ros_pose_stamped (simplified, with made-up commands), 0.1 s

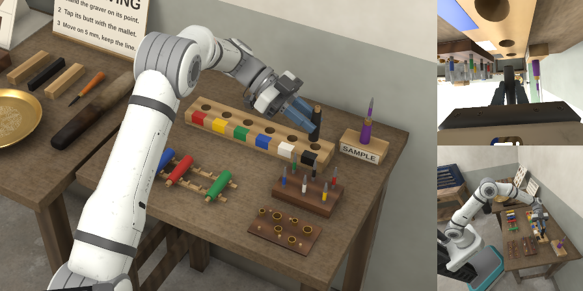R 487 -459 104, -63 -68 -38, 74 -67 -1, 20. Base. Camera -566 -136 1039, 73 -8 -68, -12 -99 -1
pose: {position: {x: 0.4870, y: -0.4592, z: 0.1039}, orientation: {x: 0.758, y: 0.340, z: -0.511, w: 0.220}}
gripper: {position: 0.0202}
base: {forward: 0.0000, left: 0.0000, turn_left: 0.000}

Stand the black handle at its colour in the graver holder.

pose: {position: {x: 0.4899, y: -0.4673, z: 0.0949}, orientation: {x: 0.756, y: 0.342, z: -0.511, w: 0.224}}
gripper: {position: 0.0104}
